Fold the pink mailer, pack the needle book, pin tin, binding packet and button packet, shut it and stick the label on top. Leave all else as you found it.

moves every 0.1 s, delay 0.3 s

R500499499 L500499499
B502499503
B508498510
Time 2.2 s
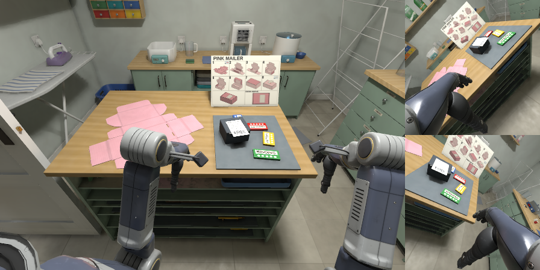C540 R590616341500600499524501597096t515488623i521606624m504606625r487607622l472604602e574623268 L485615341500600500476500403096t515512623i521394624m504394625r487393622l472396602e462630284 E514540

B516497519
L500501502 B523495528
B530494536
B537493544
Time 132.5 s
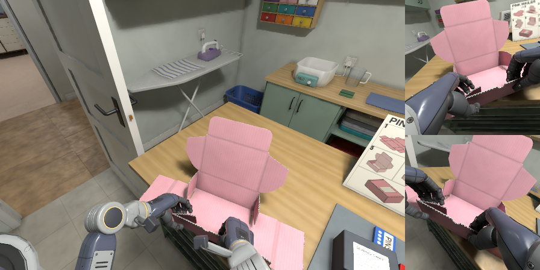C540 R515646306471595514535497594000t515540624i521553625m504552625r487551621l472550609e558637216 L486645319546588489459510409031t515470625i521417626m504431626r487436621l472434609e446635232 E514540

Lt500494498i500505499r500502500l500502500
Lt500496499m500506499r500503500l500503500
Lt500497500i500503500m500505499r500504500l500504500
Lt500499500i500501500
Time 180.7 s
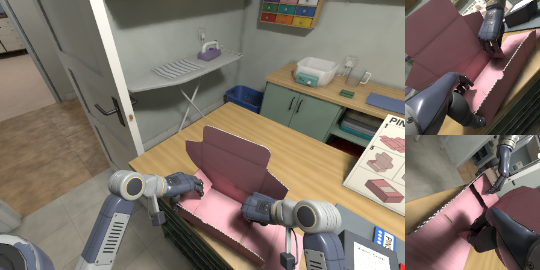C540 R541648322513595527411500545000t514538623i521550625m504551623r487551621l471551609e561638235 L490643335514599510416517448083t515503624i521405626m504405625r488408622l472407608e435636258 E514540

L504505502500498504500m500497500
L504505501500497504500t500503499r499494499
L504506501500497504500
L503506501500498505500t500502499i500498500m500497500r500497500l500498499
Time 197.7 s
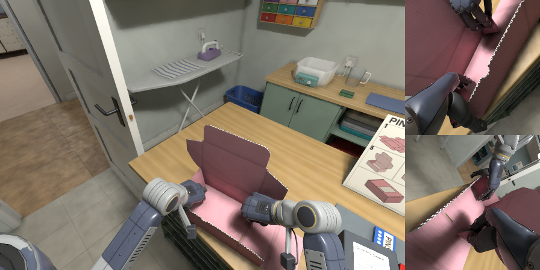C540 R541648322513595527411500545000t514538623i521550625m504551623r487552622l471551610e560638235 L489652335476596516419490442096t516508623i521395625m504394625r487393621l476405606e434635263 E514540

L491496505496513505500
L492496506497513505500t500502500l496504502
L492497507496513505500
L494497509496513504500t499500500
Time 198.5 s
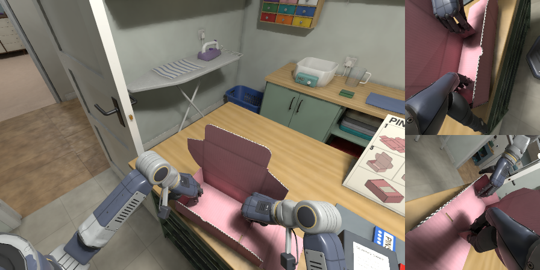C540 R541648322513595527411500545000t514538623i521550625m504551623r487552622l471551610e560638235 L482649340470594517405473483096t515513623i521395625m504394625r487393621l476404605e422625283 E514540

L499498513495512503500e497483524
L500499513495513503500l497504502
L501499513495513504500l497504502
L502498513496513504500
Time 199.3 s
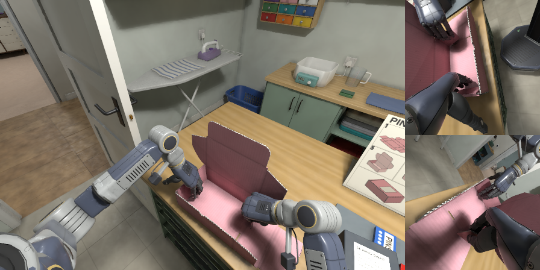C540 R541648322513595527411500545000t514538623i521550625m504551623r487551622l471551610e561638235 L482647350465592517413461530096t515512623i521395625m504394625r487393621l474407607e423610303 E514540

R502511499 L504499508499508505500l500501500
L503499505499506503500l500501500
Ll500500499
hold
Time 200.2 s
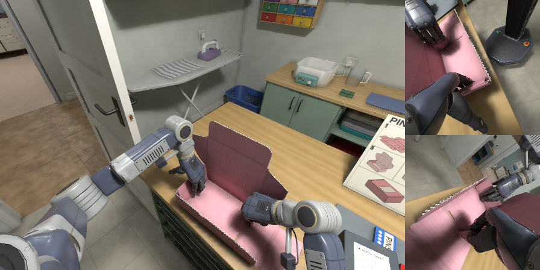C540 R541648322513595527411500545000t514538623i521550625m504551623r488551621l471551609e561638235 L483646355461590522423456545096t515512623i521395625m504394625r487393621l475406606e428604311 E514540

L500500503501504501500
L499500504501505501500l498501501
L499500505501506501500
L498500505501505501500l499501500
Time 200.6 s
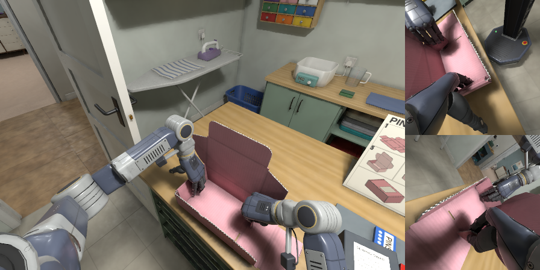C540 R541648322513595527411500545000t514538623i521550625m504551623r488551621l471551609e561638235 L483646356462589524425455548096t515512623i521395625m504393625r487393621l475405606e429603312 E514540

L497500505501504502500l499500500
L496500505501503502500
L495500505501502501500m500502500
L495500504i499501500l500501500
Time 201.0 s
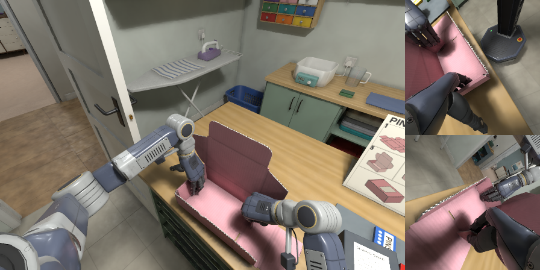C540 R541648322513595527411500545000t514538623i521550625m504551623r488551621l471551609e560638235 L483646358463588528430453554096t515512623i521394624m504392625r487393621l474405606e429601313 E514540

L495500504m500504501l500501500
L495500503i500502501
Li500503501m500505501
Lr501501501
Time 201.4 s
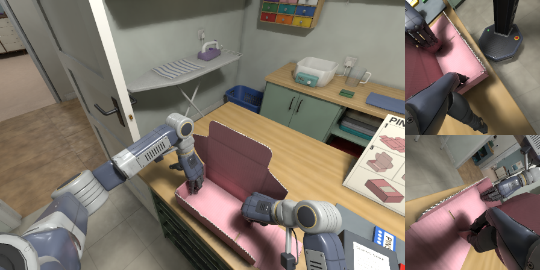C540 R541648322513595527411500545000t514538623i521550625m504551623r488551621l471551609e560638235 L481646359463588529431453556096t515512623i521393623m504391625r487393621l474403605e429601314 E514540

Lm500506501l501503501
Li500504501
hold
Li501504501m501506501l500503501
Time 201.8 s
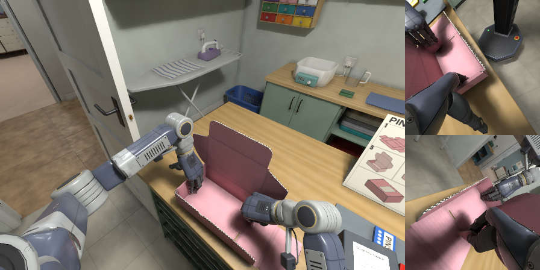C540 R541648322513595527411500545000t514538623i521550625m504551623r488551621l471551609e560638235 L481646359463588529431453555096t515512623i521393624m504392625r488393622l474403605e429601314 E514540

L496502502l500503501
L495506502l500503501
L495509502l500503501
L495511502m500505501r500500499l500503501
L495512502
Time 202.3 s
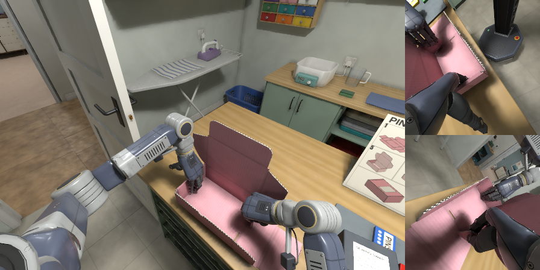C540 R541648322513595527411500545000t514538623i521550625m504551623r488551621l471551610e560638235 L481647359463588529431453555096t515512623i521394624m504393625r488393622l474405606e429601313 E514540

L495511503l500503501
L495509503
hold
L494509503i500499499m500501502l501502501
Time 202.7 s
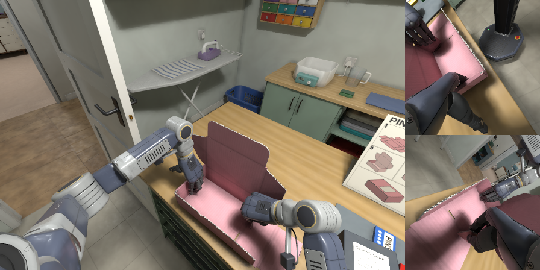C540 R541648322513595527411500545000t514538623i521550625m504551623r488552621l471551610e560638235 L482650359464589529431454556096t515512623i521396625m504396625r488394621l474406606e429603313 E514540

L494510503m500500502
Li500498499m500499502
L494509504501499504500m500498502
Li500497498m500497502
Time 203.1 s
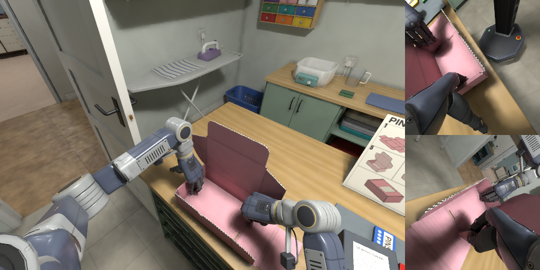C540 R541648322513595527411500545000t514539623i521550625m504551623r488552621l471552610e560638236 L482650359466589529430455556096t515512623i521397625m504397625r488393621l474407607e429603313 E514540

Li500496498m500497502l501501500
Li500495498m499496502l501500500
Li500495497m499495502
Li500494497
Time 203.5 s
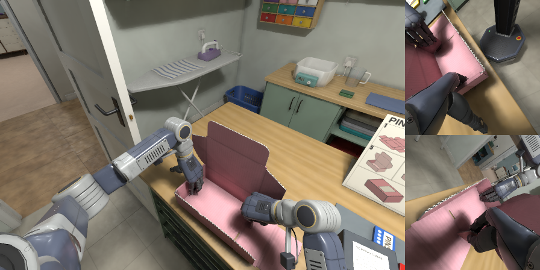C540 R541648322513595527411500545000t514538623i521550625m504551623r488552621l471552610e560638236 L482650360466590528430456556096t515512623i521396625m504397625r488393621l475407606e429603313 E514540

Rt503521491i499487494m500496498r500497499l501498499 L495509503m499495501l500501500
R501509500t501505499i500497499m500499500r500499500l500499500 Lm499494501l500500499
R501506500t500499500i500501500m500501500r500501500l500501500 Li500499500
R501502500t500498500i497503500m500503500r500503500l500502500 L496508502m499494501
R501496500500501501500t501501499i499501500m500501500r500501500l500501500 Li500501500l499500501
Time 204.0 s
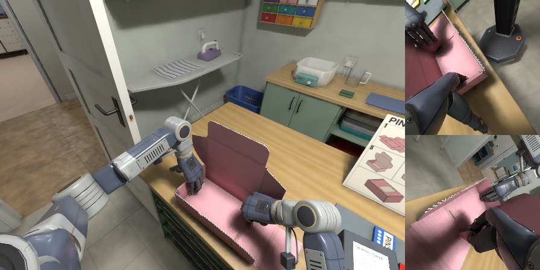C540 R541648322514595527411500545000t514537623i525549625m504551623r487552622l471552610e560638236 L482650360466590528430456556096t515512623i521394624m504395625r488393621l475405606e429603313 E514540

R499488498501502502500t501500499i500502500m500501500r500501500l500502500 Li500501500l499501501
R497481496501503502500t501494500i499509500m500507501r500508500l501508499 Lm498494501l499502501
R495474494501505503500t501483500i499518500m500516501r499521501l502526498 L496508501
R492473494502507505500t501481501i499521500r501516500l501521499 Lm498493500
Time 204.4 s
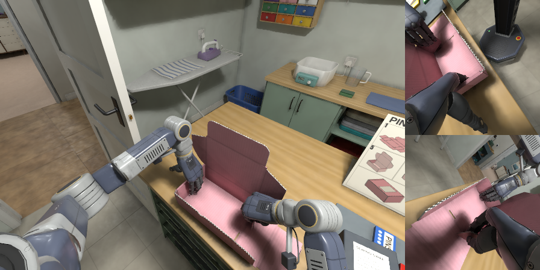C540 R541646321513596526411499546002t514535623i522552625m504553624r487554622l471555610e560638235 L481650359466590528430456556096t515512623i521394624m505395626r488393621l474405606e428603312 E514540

R487479496503510508500t501489501i500516500m500515501l500511500 Lm498493500
R483487498504512509500i500508500r501505499l500503500 Lm497493500l500502501
R480492499504513509500 L496508501
R478493500505513510500 Ll500503501
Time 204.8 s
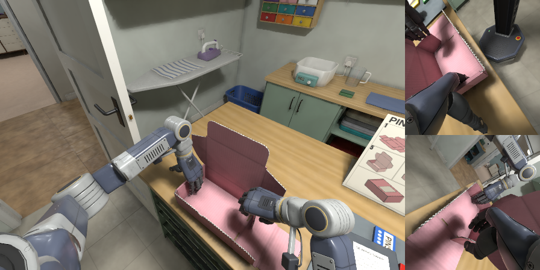C540 R538635319508596528417490556038t515518624i521572625m504570625r488572622l472576609e560638236 L481649359465590528430455556096t515512623i521394624m505394626r488393621l474405606e428603312 E514540

R479494501505514510500 Lm497493499
R480494501505514510500
R479494500505513510500 Lm497492499
R478495500505513510500
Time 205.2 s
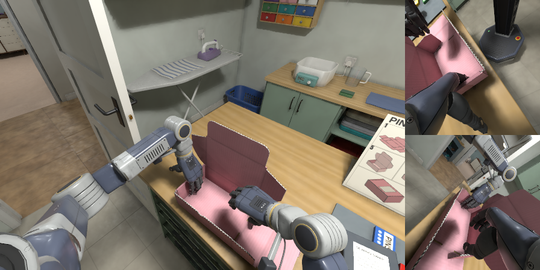C540 R529632319500594534433475570041t515518624i521575625m504575625r488575622l472577609e557638227 L481649359465589528431455556096t515512623i521394624m504394626r488393621l474405606e429603313 E514540

R478496501505514510500 Li500501500
R478496502505514510500 Li500502500l500504501
R478498504504514511500 Li500503501
R477501505504514511500 Li500504502l500504502
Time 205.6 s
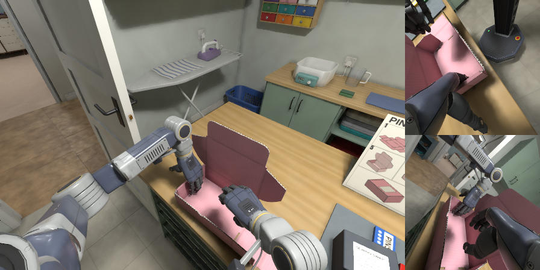C540 R518629320493590542457459581041t515519624i521575625m504575625r488576622l472577609e555638219 L481650359465589528431455556096t515512623i521394624m504394625r488393621l474405606e429603313 E514540

R476502506505513510500 Li500506502
R475501506505513510500 Li500508502l500504502
R475502507505514510500
R476503507505514510500 Li500508502m498491499l501504501
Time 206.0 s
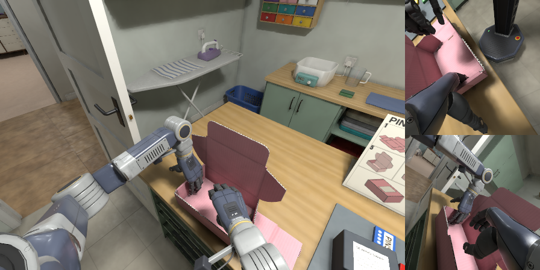C540 R508629322489586549479450584041t515519624i521575625m504575625r488576622l472577609e557638219 L481650359465589528431455556096t515512623i521395624m504394625r488393621l474406606e429603313 E514540

R476502507505514511500 Li500509502l501503501
R475502506504514511500 Li500510503m498490499l501502500
R475502506504514510500 Li500511503
R476502507505514510500 Li499512503m498489499l501501500
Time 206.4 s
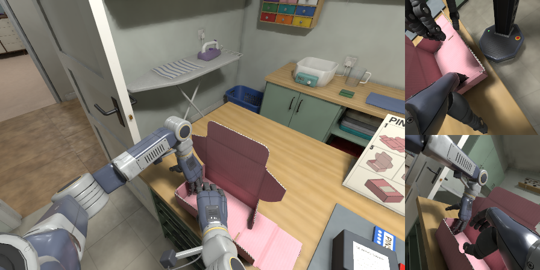C540 R497629325487580558505442581041t515519624i521575625m504575625r488576622l472577609e559638229 L481650359465589528431455556096t515512623i521397625m504395625r488393621l474407607e429603313 E514540

R476503507505514511500
R477504509504513510500
R480508515503511508500 Lm497488498
R485513518503509507500
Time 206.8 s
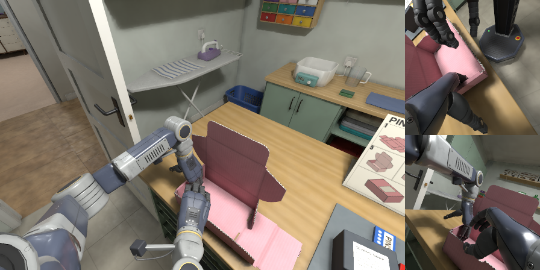C540 R487630328488574567531439573041t515519624i521575625m504575625r488576622l472577609e554635248 L481650359465589528431455556096t515512623i521398625m504395626r488393621l475406606e429603312 E514540

R490514517502506505500 Ll500501500
R494511513501503503500 Lm498488498
R497506506 Lm498487498l501500500
hold
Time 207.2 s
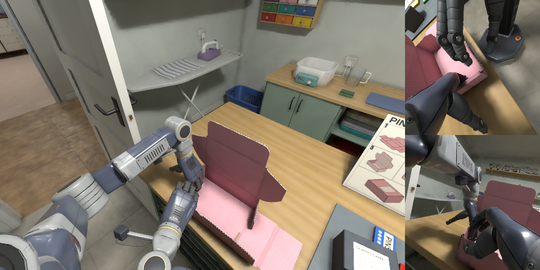C540 R480635336491569572548440564041t515519624i521575625m504575625r488576622l472577609e546631258 L481650359465590528430455556096t515512623i521398625m504395625r488393621l475406606e429603312 E514540

Ll500501500
R500500500
Lm498486498l499501500
Li500511502
R500500501
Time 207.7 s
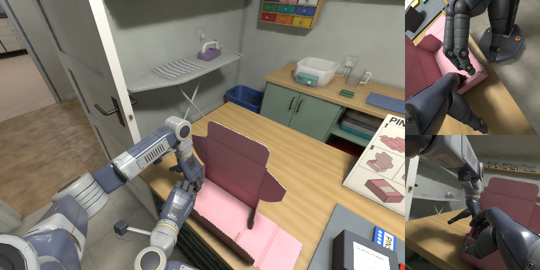C540 R479636337490569572549440564041t515519624i521575625m504575625r488576622l472577609e545631259 L481650359465589528430455556096t515512623i521397625m504395625r488393621l475406606e429603312 E514540

hold
Ll499501501
Lm498485498l499502501
hold
Rt500502500i500498500m500499500r500498500l500499500
R500501501t500504500l500498500 Ll500502501
R501502501t500501500i500499500 Lm498485497
R501502502t500504500i500495500m500495500r500495500l500495500
R501503503t500504500i500495500l500495500 Lm498484497
R502503504i500495500m500495500r500495500l500495500
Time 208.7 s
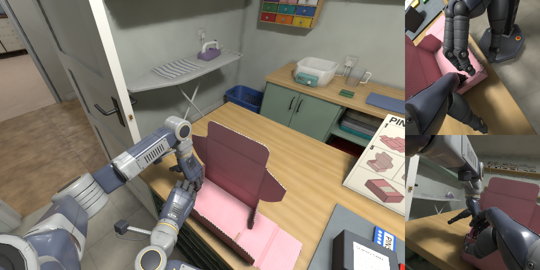C540 R479636337490569572548440564038t515521624i521573625m504574625r488574622l472576609e545631259 L481650359465590528430455556096t515512623i521397625m504395626r488393621l474406606e429603312 E514540

R503503504t500504500i500496500m500495500r500496500l500496500
R503502504t500503500
R503501504t500505499i500496499m500499500
R503501504t501514497i500492498m500497499r500494500l500494500 Lm497483496l500501500
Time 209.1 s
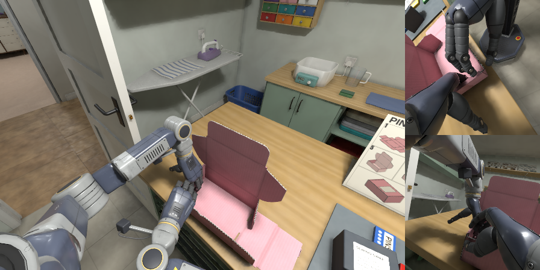C540 R480638339490569572548440564029t515525624i521568625m504569625r488569622l472571609e545631259 L481650359465590528430455556096t515512623i521397625m504394626r488393621l474406606e429603312 E514540

R503500504t501519494i500490497m500496498 Ll501501500
Rt500517495i500493498 Lm498483496
R503499502500501500500t498499501i500506502m500502501r500504500l500504500 L497508500i500511503
R504499502t497496502i500509503 Li500511503
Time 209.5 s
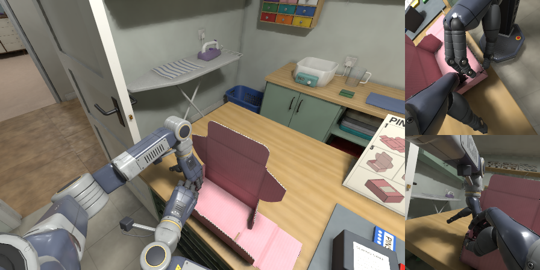C540 R481638340490569572548440564020t517528624i521561624m504565625r488564622l472566609e546631259 L481650360465589528430455556096t515512623i521398625m503395626r488393621l474406606e429603312 E514540

Rl500504500 Lm500482496
Rt497499500i500503500 Li501511502
Ri500499499 Lm501482496
Rt497502499 Li501510502l500501501
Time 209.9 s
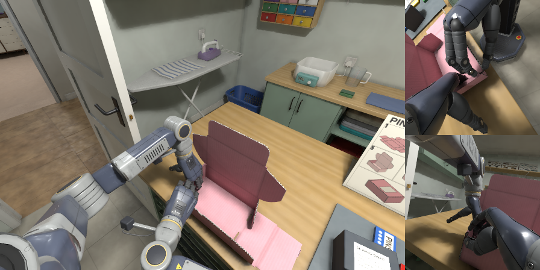C540 R481638340490569572548440564026t516525625i521567626m504566625r488566622l472568609e546631259 L481650360465589529430455555096t515512623i520398625m503395625r488393621l475406606e429603312 E514540

Rt497503499
Rt497504499 Ll499501500
Rt497505499 Lm501481495
R502500502 Ll499500500
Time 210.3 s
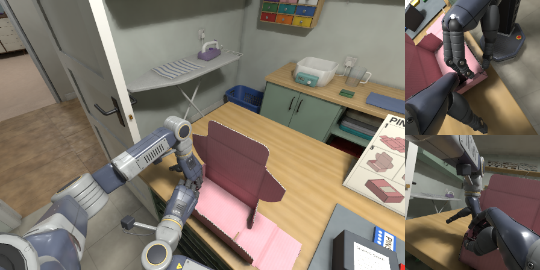C540 R481638340490569572548440564026t515525625i521566625m504566625r488567622l472568609e546631259 L481650360465589529430455555096t515512623i521398625m503394625r488393621l475405606e429603312 E514540

R503500503t498505499
R504499503t498506499 Lm502481495
R505500503 Ll500501500
R505500504t498508498 Lm502481496
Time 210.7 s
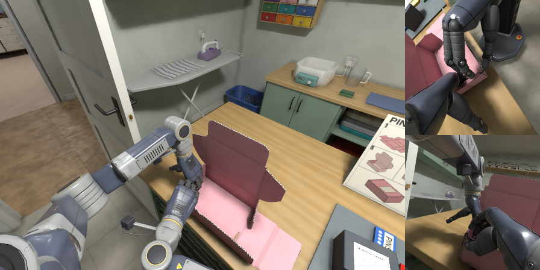C540 R481638340490569572548441564026t515525625i521566625m504566625r488567622l472568609e546631259 L481650360465589529430455555096t515512623i521398625m503394625r488393621l474405606e429603312 E514540

R505500505t498509498
R506500505t498510498 Lm503481496
Rt498511498
R500500500500500500500t498513498 Li501511502
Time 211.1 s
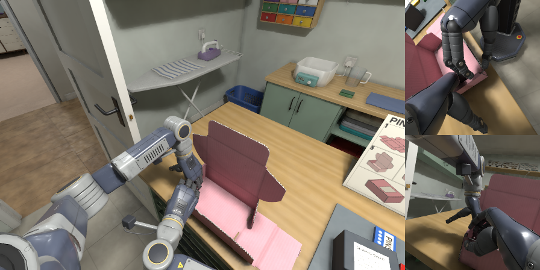C540 R482638341490569571548441564027t515523625i521566625m504566625r488567622l472568609e547631259 L481650360465589529430455555096t515512623i521398625m503394625r488393621l474405606e429603312 E514540

Rt498514497 Ll500502501
Rt498513497
Li500511503
Li500512503m503480495
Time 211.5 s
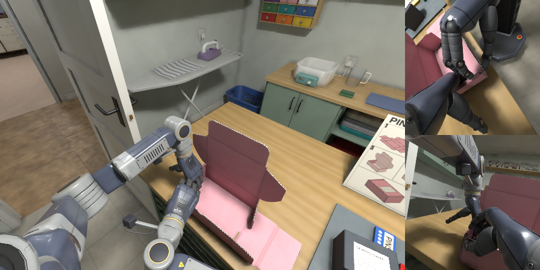C540 R481638340489570571548441565025t515526625i521566625m504566625r488567622l472568609e547631259 L481650360465589529429455555096t515512623i521398625m504394625r488393621l474405606e429603312 E514540

Rt499512497 Li500511502
Li500511502
R503499500
R503499499
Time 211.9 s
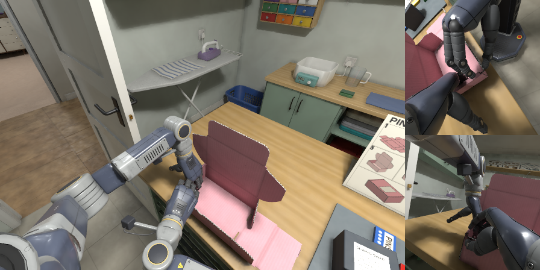C540 R481638340489570571548441565024t515527624i521566625m504566625r488567622l472568609e547631259 L481649360465589529429455555096t515512623i521398625m504394625r488393621l474405606e429603312 E514540

R502501500t499511498
R502502500
R503502500
R503503501
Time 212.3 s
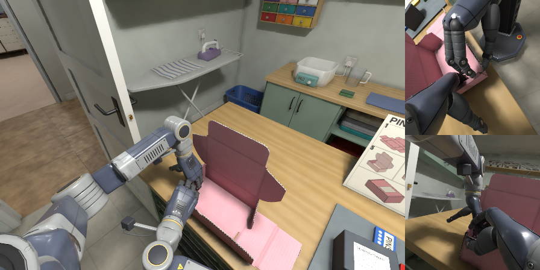C540 R481639340489569571548441565022t515529624i521566625m504566625r488567622l472568609e547631258 L481650360465589529430455555096t515512623i521398625m504394625r488393621l474405606e429603312 E514540

R503503502t498506498
R503504502
R503505502t498505498
R503506502t497504499
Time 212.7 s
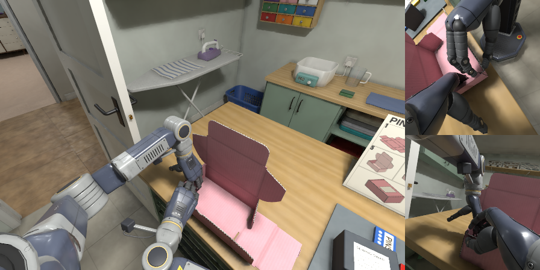C540 R481640339489569571548441565019t516532624i521566625m504566625r488567622l472568609e547631258 L481650360465589529429455555096t515512623i521398625m504394625r488393621l474405606e429603312 E514540

R503507502t497503499 Lm503479495
R503508502t497502499 Li499511503
Rt497501499
Rt497500500i499497501 Li499511502l499501500
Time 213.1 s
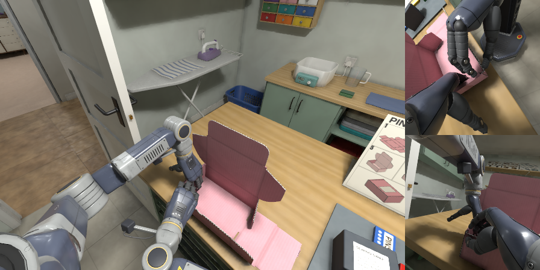C540 R481640340489568572548440564019t516532624i521567625m504566625r488567622l472568609e547631258 L481650360465589529429455554096t515512623i521398625m504394625r488393621l474405606e429603312 E514540

Rt497500500
R503507503t498499500i499496500 Li500510502
Rt498499500 Lm504479494
Rt499499500i499496499 Li500510502l500501501
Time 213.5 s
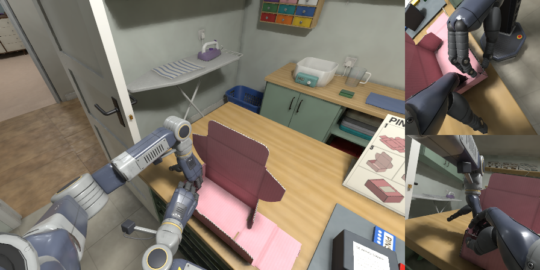C540 R481640340489568573548440564021t514531624i521568626m504566625r488567622l472568609e547631258 L481649360465589529429455555096t515512623i521398625m504394625r488393621l474405606e429603313 E514540

R502509503i499496499 Ll500502501
R502513502i499496499
R502516502t500499501i499495499
R503518503
R503519504t501499500i498492498
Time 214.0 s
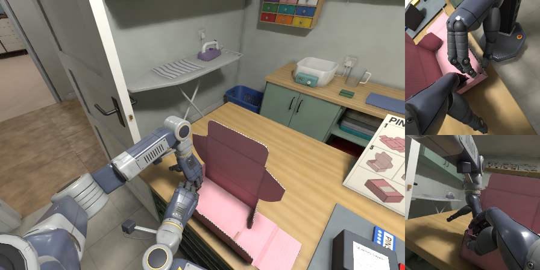C540 R481640340489567573548439563023t514529624i521568626m504566625r488567622l472568609e547631258 L481649360465589529430455554096t515512623i521398625m504394625r488393621l474406606e429603313 E514540

R502519504i498490498 Ll501501500
R502519504t501500500i498487497
Ri498484497 Li500510502
R503518504t501500500i497482496
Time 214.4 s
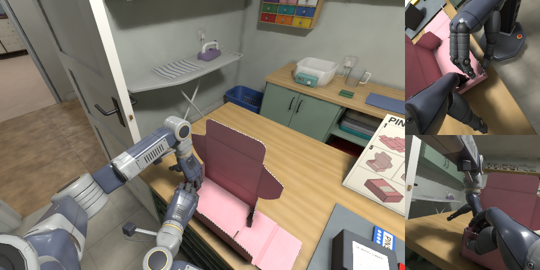C540 R480642340489566574548438562027t514528624i522574627m504566625r488567622l472568609e547632259 L481649361465589529429454554096t515512623i521399625m504394625r488393621l474406606e428603313 E514540

R503518504i497480496
R503519504i497478495
Ri497476495 Ll500501501
R503520504i497475494
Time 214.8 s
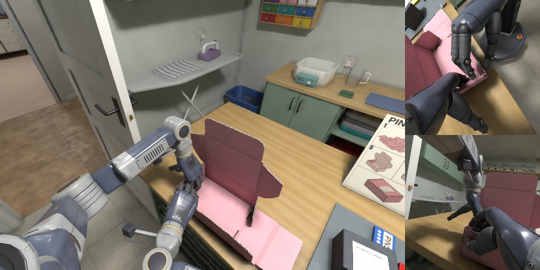C540 R480642340489565575548438562027t515528624i522575626m504566625r488567622l472568609e547632258 L481649361465589529429454554096t515512623i521399625m504394625r488393621l475406606e428603313 E514540

Ri498473493
Ri498472492
Ri498471492 Lm505479494
R503520504i498470491 Ll500500499
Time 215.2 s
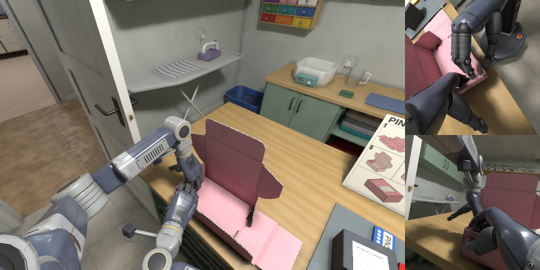C540 R480642340489565575548437561027t515528624i522574627m504566625r488567622l472568609e546632259 L481649361465589529429454554096t515512623i521399625m504394625r488393621l475406607e428603313 E514540

Ri498469490 Ll500499499
Ri498468489
R502520504i498468489 Ll499498499
R502517504i499467488 Ll498494498
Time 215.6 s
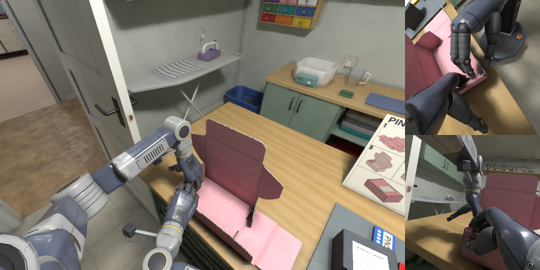C540 R481642340489565575548437561026t515528624i522572627m504566625r488567622l472568609e546632259 L481649361465589529429454554096t515512623i521399625m504394625r488393621l475406606e428603313 E514540

R502514503 Ll498493498
R500511503 L497510500m504480495
R497496503t500503500i502499500m500496500r500496500l500496500 L497509499m503480495
R496492499t501509498i502511505m500498499r500493500l500493500 Ll499497499
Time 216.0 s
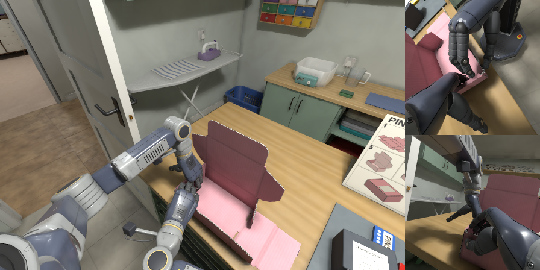C540 R481644340490568573548439563015t515528624i517550620m504566625r488567622l472568609e547632258 L481649360465589529429454554096t515512623i521399625m505393625r488393621l473400604e428603313 E514540

R496492498t502521494i502509504m500496498 L497508498m501481495
Rt503527490i501500501m500495498 L497507498
R500497501t501521493i501498500m500496499 Li499510502m501481495
Rt500513496i500494498m500497499r500498500l500498500 L499508498m501482496
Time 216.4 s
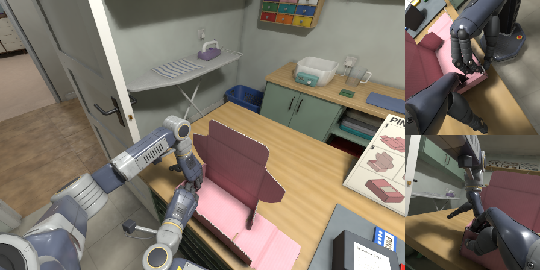C540 R481642340490569571548441565011t516532623i520552622m504563624r488561622l472562609e546631258 L481649360465589529429455555096t515512623i521399625m505392625r488393621l472397603e428603312 E514540

Rt499508498i500496499m500498500r500497500l500497500 Lm500483496
Rt498504499i500498500m500500501
Rt498500500i501500500m500502501 Lm500483496
Ri501498499m500502501
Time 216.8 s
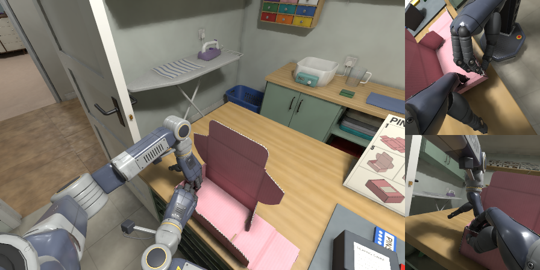C540 R480642339489570571548441565004t517538622i520554623m504559623r488558622l472560609e546631258 L481649360465589529430455555096t515512623i520400626m505392625r488393621l472397603e429603312 E514540

Rt498509497i500495498m500499500 Lm500483496
R501499501t499514495i500493497m500497499 Lm499483497
R502500502t499515495 Lm499484497
R502502502t499515495i500491497m500497499r500498500l500498500 Li501509502
R503503503
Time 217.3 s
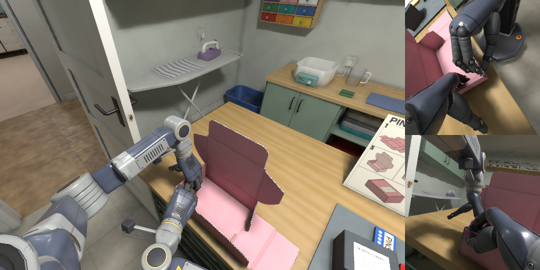C540 R480642340489570571548441565005t518537623i521554623m504559624r488557622l472558609e546631258 L481649360465589529430455555096t515512623i520401626m505393625r488393621l472397603e429603312 E514540

R503503503t498514495
R503503504 Li501507501m499484496
hold
hold
